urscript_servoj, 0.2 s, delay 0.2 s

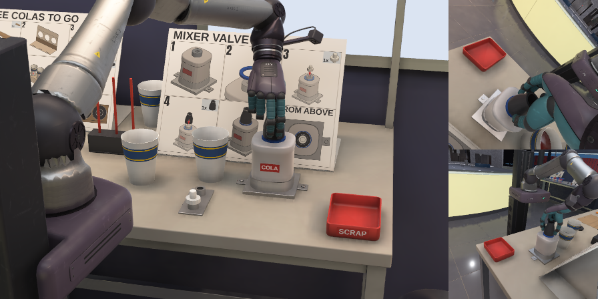R joints -4 68 -46 49 15 101 131, 580 -196 137, 0 0 -100, -94 -35 0, 40, tips 15 19 125, 24 73 126, 6 73 126, -10 40 66, -21 39 60. Torso joints 701. Base. Camera -789 -616 724, 85 33 -41, 36 -93 0
servoj([-0.0749, 1.1819, -0.7991, 0.8548, 0.2673, 1.7592, 2.2823])
rq_move(150)
set_thumb([0.015, 0.019, 0.125])
set_index([0.024, 0.073, 0.126])
set_middle([0.006, 0.073, 0.126])
set_ring([-0.010, 0.040, 0.066])
set_little([-0.021, 0.039, 0.060])
set_torso([0.701])
set_base([0.000, 0.000, 0.0000])

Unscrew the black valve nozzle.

servoj([-0.2037, 1.0856, -0.8031, 1.0855, 0.1162, 1.4539, 1.9773])
rq_move(195)
set_thumb([0.017, 0.041, 0.119])
set_index([0.023, 0.061, 0.122])
set_middle([0.006, 0.063, 0.122])
set_ring([-0.010, 0.040, 0.061])
set_little([-0.020, 0.040, 0.055])
set_base([0.000, 0.000, 0.0001])
